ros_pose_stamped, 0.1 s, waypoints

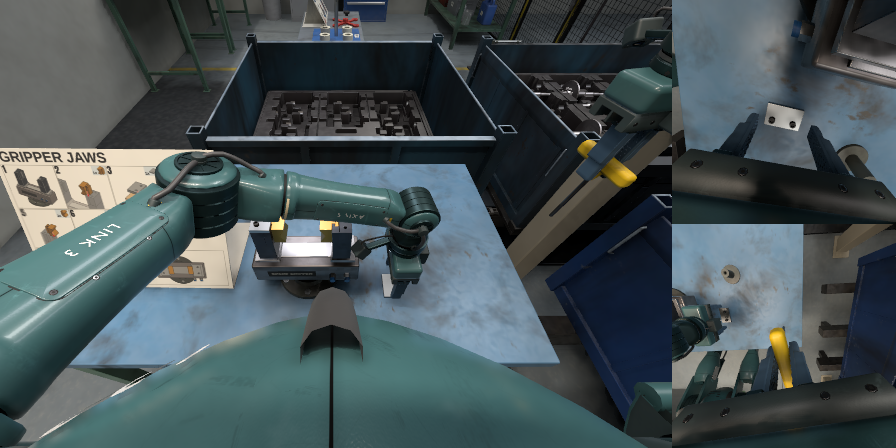R 392 -358 331, 0 0 -100, 17 -99 0, 16. L 385 -128 45, 0 0 -100, 100 -1 0, 68. Base. Head -1 51. Camera 106 -1 567, 63 -1 -77, -1 -100 0
right_pose: {position: {x: 0.3924, y: -0.3580, z: 0.3310}, orientation: {x: 0.996, y: 0.086, z: -0.001, w: 0.002}}
right_gripper: {position: 0.0161}
left_pose: {position: {x: 0.3854, y: -0.1275, z: 0.0450}, orientation: {x: -0.710, y: -0.704, z: 0.001, w: 0.000}}
left_gripper: {position: 0.0677}
base: {forward: 0.0000, left: 0.0000, turn_left: 0.000}
head: {pan: -0.011, tilt: 0.884}

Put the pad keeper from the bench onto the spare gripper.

right_pose: {position: {x: 0.3927, y: -0.3571, z: 0.3309}, orientation: {x: 0.996, y: 0.089, z: -0.002, w: 0.002}}
right_gripper: {position: 0.0000}
left_pose: {position: {x: 0.3835, y: -0.1275, z: 0.0210}, orientation: {x: -0.711, y: -0.704, z: 0.002, w: -0.001}}
base: {forward: -0.0006, left: -0.0003, turn_left: 0.000}
head: {pan: -0.011, tilt: 0.871}
